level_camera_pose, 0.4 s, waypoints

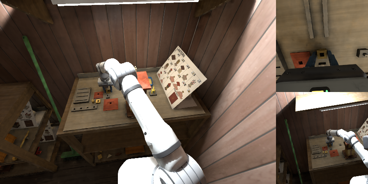R -239 694 674, 0 100 0, 99 0 13, 39. Head -6 46. Camera 722, 0 72 69, 100 0 0
R440673418500600500599500513039 E500500

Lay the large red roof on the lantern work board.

R441664418
